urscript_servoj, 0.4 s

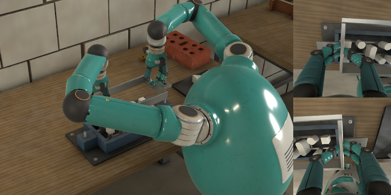R joints 111 62 -62 129 -72 96 27, 354 -110 995, 0 0 -100, -40 -92 0, 2, tips 0 -11 144, 12 8 146, -12 8 146. L joints 120 68 -80 114 -77 84 -42, 465 139 994, 10 -4 -99, -40 -91 0, 2, tips 0 10 144, 12 -10 146, -12 -10 146. Torso joints 421. Base. Camera -391 1312 2059, 39 -72 -58, -87 -49 2
servoj([1.9364, 1.0875, -1.0865, 2.2457, -1.2650, 1.6674, 0.4634]) # right
rq_move(250) # right
set_thumb([0.000, -0.011, 0.144]) # right
set_index([0.012, 0.008, 0.146]) # right
set_middle([-0.012, 0.008, 0.146]) # right
servoj([2.0985, 1.1953, -1.4029, 1.9893, -1.3433, 1.4591, -0.7344]) # left
rq_move(250) # left
set_thumb([0.000, 0.010, 0.144]) # left
set_index([0.012, -0.010, 0.146]) # left
set_middle([-0.012, -0.010, 0.146]) # left
set_torso([0.421])
set_base([0.000, 0.000, 0.0000])

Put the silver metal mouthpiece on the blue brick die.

servoj([1.9893, 1.0145, -1.1463, 2.2839, -1.2836, 1.6027, 0.5799]) # right
rq_move(255) # right
set_thumb([0.000, 0.019, 0.125]) # right
set_index([0.012, -0.017, 0.132]) # right
set_middle([-0.012, -0.016, 0.132]) # right
servoj([2.0933, 1.2979, -1.4225, 2.0970, -1.3531, 1.4268, -0.7339]) # left
rq_move(255) # left
set_thumb([0.000, -0.021, 0.124]) # left
set_index([0.012, 0.016, 0.131]) # left
set_middle([-0.012, 0.016, 0.131]) # left
set_torso([0.416])
set_base([0.000, 0.000, -0.0002])
